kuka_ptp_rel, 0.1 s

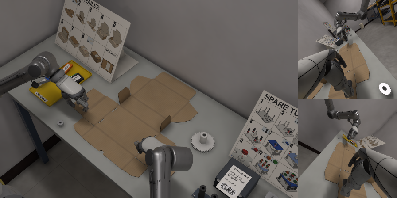R joints 23 42 -17 116 82 -77 -35, 554 -184 73, 4 20 -98, 18 96 20, 27, tips 15 21 122, 17 81 123, 7 47 81, -11 43 71. L joints 24 41 -18 116 82 -77 -36, 555 179 72, 4 -20 -98, -17 96 -20, 27, tips 15 -20 122, 17 -81 123, 7 -47 80, -11 -43 71. Torso joints 762. Base. Camera 61 -630 1202, 49 42 -76, 65 -76 0

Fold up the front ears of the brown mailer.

R: PTP_REL {A1 -0.23, A2 -0.13, A3 -0.26, A4 0.39, A5 -0.39, A6 0.17, A7 0.29}
R: GRIP(26.9)
L: PTP_REL {A1 -0.27, A2 -0.11, A3 -0.24, A4 0.34, A5 -0.36, A6 0.18, A7 0.20}
L: GRIP(27.3)
